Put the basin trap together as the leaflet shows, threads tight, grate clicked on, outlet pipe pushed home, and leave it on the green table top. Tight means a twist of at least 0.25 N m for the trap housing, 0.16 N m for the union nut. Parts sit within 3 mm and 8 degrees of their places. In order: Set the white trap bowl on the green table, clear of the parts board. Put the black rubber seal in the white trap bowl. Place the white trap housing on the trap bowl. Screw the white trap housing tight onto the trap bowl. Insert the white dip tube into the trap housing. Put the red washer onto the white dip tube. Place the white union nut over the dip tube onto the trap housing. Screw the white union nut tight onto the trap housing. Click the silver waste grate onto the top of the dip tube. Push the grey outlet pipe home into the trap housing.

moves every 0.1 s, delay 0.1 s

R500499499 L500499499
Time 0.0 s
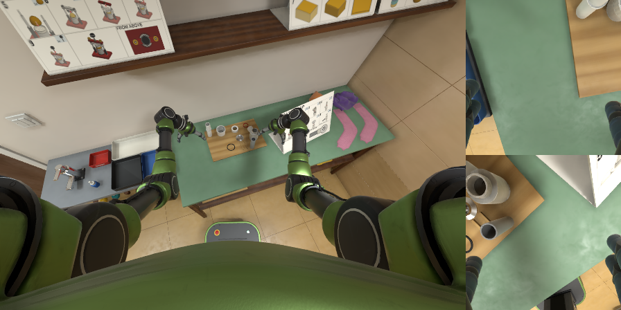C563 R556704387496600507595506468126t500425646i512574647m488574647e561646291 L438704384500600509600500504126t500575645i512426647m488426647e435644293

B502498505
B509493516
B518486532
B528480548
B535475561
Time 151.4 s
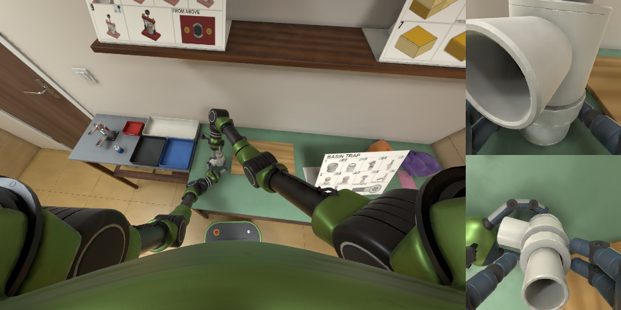C563 R477706363500600500530500595055t500463645i512535646m488535646e523631305 L477735362524524594597500475053t500537645i512464646m488468646e444655259

R501499499500501500500t500504500i500496500m500496500
R501499499500503500500t500505500m500495500
R501499499500505500500t500505500i500495500
R501499499500510500500t500505500i500496500m500495500
R500500499500524500500t500501500i500496500m500501500
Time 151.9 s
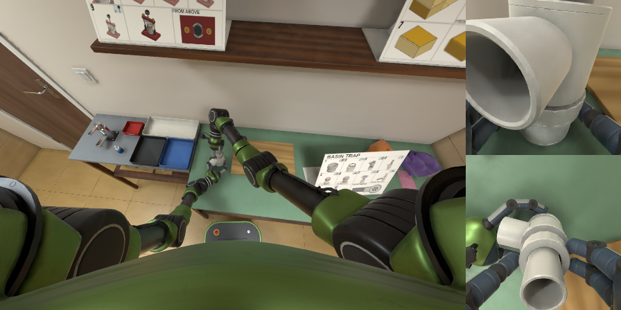C563 R477705363500600500533500594047t500468646i512532646m488532646e524631305 L477735362524524594597500475053t500537645i512464646m488468646e444655259

R500500499501541500500t500505499m500497500
R501500499500553500500t500515496i500490498m500489498
R501499498500560500500t500524492i500484496m500481495
R501499499500562501500t500525491i500482495m500480494
R501499499500562501500i500480495m500479495
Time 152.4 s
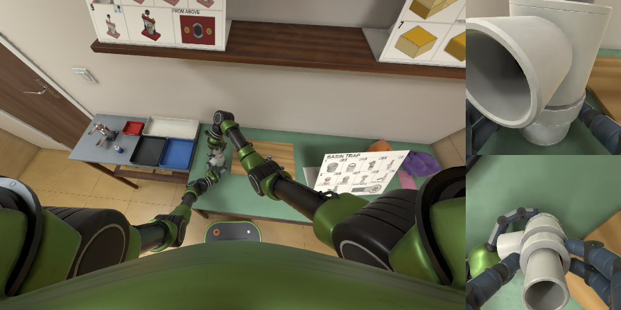C563 R477706363501600500579499561043t500470645i512530646m488531646e530640296 L477735362524524594597500475053t500537645i512464646m488468646e444655259

R501499499501562501500m500479494
R500499499501562501500
R500499499501563501500
R500499499501563501500
R500499499501563501500
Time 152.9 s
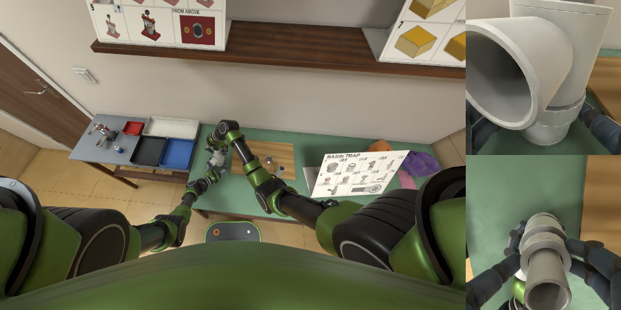C563 R477706363501600499598499481042t500471644i512530646m488531646e535648283 L477735362524524594597500475053t500537645i512464646m488468646e444655259

R500499500501559500500
R500499500502544501500
hold
hold
hold
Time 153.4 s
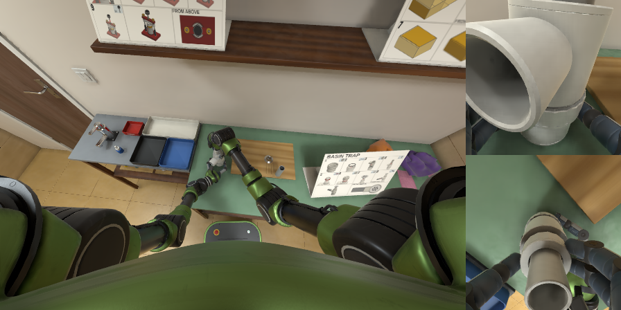C563 R477706364500600500569500427042t500471644i512530646m488531646e536650278 L477735362524524594597500475053t500537645i512464646m488468646e444655259

hold
R500499499500500500500
Rt500518495i500485496m500484496
R500499499500498500500t500506499i500495499m500494499
R500499499500495500500t500499500i500501500m500501500
R501499499500489500500t500498500i500502500m500502500
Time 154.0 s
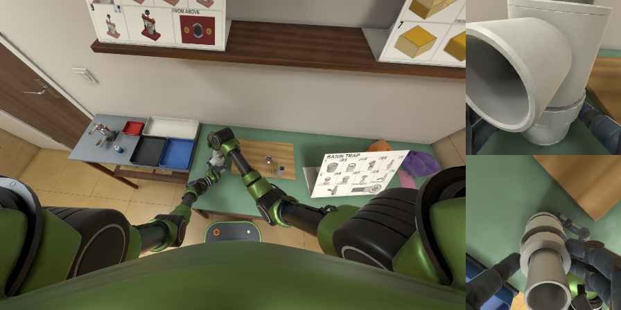C563 R477706364500600500569500428045t500469645i512531646m488532646e536650278 L477735362524524594597500475053t500536645i512464646m488468646e444655259

R501499499500480500500t500497500i500503500m500503500
R501500499500464500500t500497500i500503500m500504500
R501500498500449500500m500503500
R500500498500437500500i500502500m500501500
R500499499500431501500
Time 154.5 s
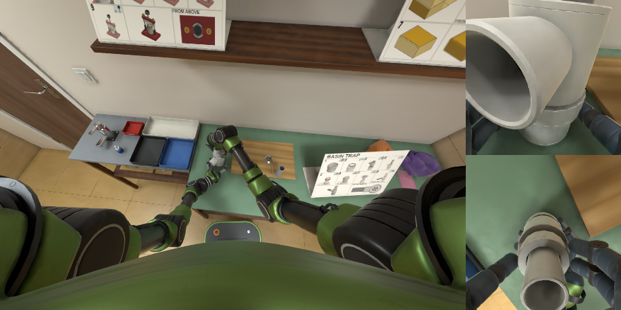C563 R477706363502600500595498468052t500465645i512534646m488536646e535648282 L477735362524524594597500475053t500537645i512464646m488468646e444655259

R499498500500429501500
R500498500499429502500
R499498499499429501500t500499500
R500498499499429501500
R500498498499428501500t500498500
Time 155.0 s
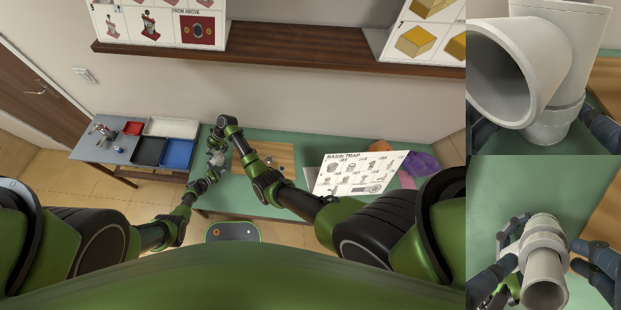C563 R477706363501600501581499559053t500465645i512535646m488536646e530640296 L477735362524524594597500475053t500537645i512464646m488468646e444655259

R500498498499432500500
R500498497499450500500
R500498497499471500500
hold
hold
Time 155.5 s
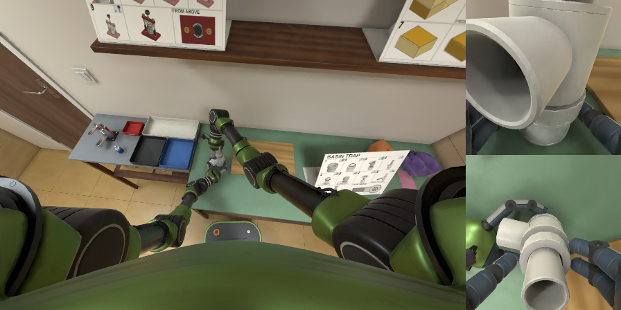C563 R477706363500600500531500595054t500464645i512535646m488536646e524631305 L477735362524524594597500475053t500537645i512464646m488468646e444655259

hold
hold
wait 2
R501499500500501500500t500504500i500495500m500495500
R501499500500502500500
R501499499500505500500t500504500m500495500
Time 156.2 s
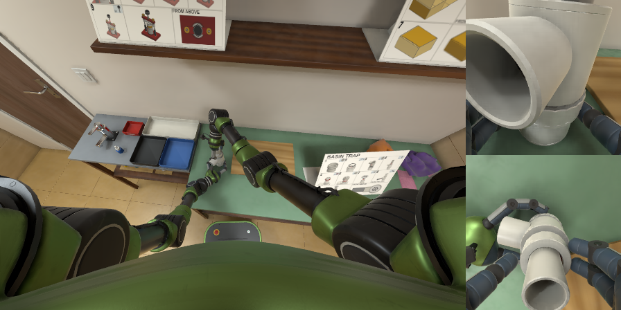C563 R477706363500600500530500595049t500466645i512532646m488533647e523631305 L477735362524524594597500475053t500536645i512464646m488468646e444655259

R501499499500510500500t500504500i500495500m500495500
R500500499500524500500t500499500i500499500m500500501
R500500499500539500500t500508499i500494499m500493499
R500500499500551500500t500518495i500487497m500486496
R501499499500558500500t500525492i500482495m500480494
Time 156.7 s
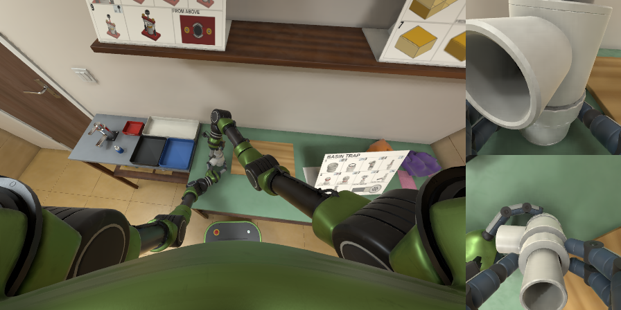C563 R477706363501600500561499579044t500469645i512529646m488531647e527635301 L477735362524524594597500475053t500537645i512464646m488468646e444655259

R501499499500560501500i500482495
R501499499500561501500t500524493i500480495m500479495
R500499499501560501500m500479494
R500499499501560501500
R500499499501560501500
